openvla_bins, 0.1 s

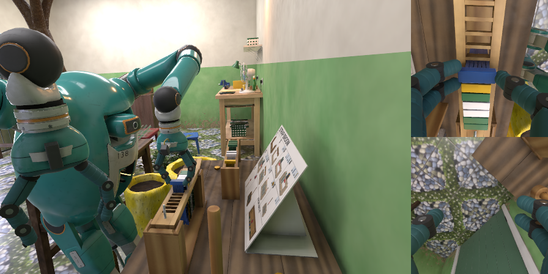R -207 128 365, 5 96 28, 81 -20 55, 84, tips 0 -51 145, 12 50 147, -12 50 147. L -85 124 707, 8 96 28, -98 3 18, 37, tips 0 26 145, 12 -28 147, -12 -29 146. Base. Camera 504, -6 -96 -28

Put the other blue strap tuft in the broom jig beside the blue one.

128 128 128 128 128 128 170 128 128 128 128 128 128 128 128 128 128 132 129 128 128 128 46 128 128 128 128 128 128 128 128 128 128 128 128
